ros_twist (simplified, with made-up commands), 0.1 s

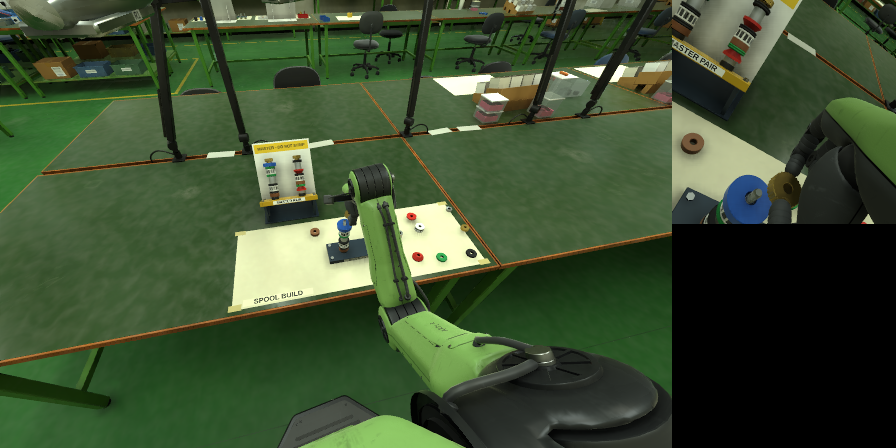R 562 -209 172, 0 0 -100, 98 -20 0, 13, tips 17 27 107, 17 65 108, 6 45 63, -10 43 56. Base. Head -18 48. Camera 125 -25 663, 64 -21 -74, -31 -95 0

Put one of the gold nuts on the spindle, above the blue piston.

twist: {linear: {x: 0.000, y: 0.052, z: -0.043}, angular: {x: 0.01, y: 0.01, z: 0.18}}
gripper: {position: 0.000}
thumb: {thumb_x: 0.000, thumb_y: 0.000, thumb_z: 0.000}
index: {index_x: 0.000, index_y: 0.000, index_z: 0.000}
middle: {middle_x: 0.000, middle_y: 0.000, middle_z: 0.000}
ring: {ring_x: 0.000, ring_y: 0.000, ring_z: 0.000}
cmd_vel: {linear: {x: 0.000, y: 0.000}, angular: {z: 0.00}}
head: {pan: 0.00, tilt: 0.00}
